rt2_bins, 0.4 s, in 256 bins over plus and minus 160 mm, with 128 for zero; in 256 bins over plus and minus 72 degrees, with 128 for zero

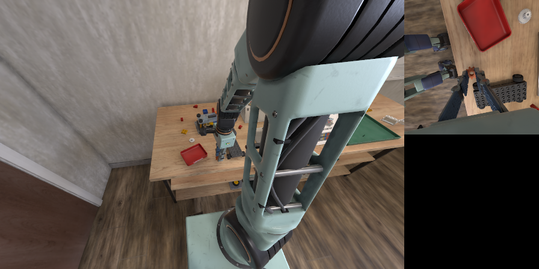R 345 -9 51, 0 0 -100, 99 12 0, 20. Base. Head -8 48. Camera -2 124 604, 66 -9 -74, -14 -99 0

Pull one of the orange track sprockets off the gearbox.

0 128 128 117 128 128 128 235 128 128 128 128 128
